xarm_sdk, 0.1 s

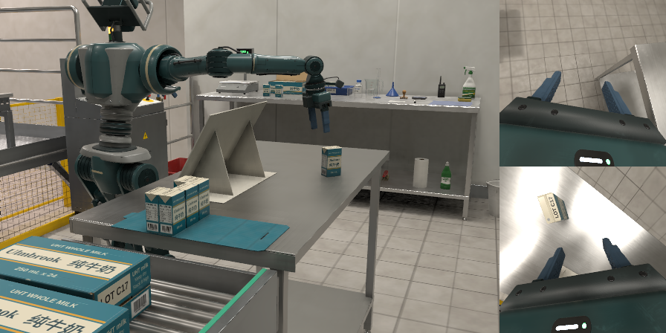R 193 -783 192, 14 -9 -99, -54 -84 0, 72. L 488 170 230, 63 -11 -77, -17 -99 0, 78. Base. Camera -1415 -1582 471, 81 55 -23, 56 -83 0
right.set_servo_cartesian([192.8, -782.7, 192.1, 180.0, -9.7, -33.0])
right.set_gripper_position(553)
left.set_servo_cartesian([487.8, 169.5, 229.8, -179.7, -39.7, -10.0])
left.set_gripper_position(602)
base.move(0.0, 0.0, 0.0)

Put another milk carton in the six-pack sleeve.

right.set_servo_cartesian([192.6, -782.9, 192.0, 180.0, -9.7, -33.0])
left.set_servo_cartesian([487.7, 169.4, 229.9, -179.8, -39.8, -9.9])
base.move(37.2, 6.1, 0.1)
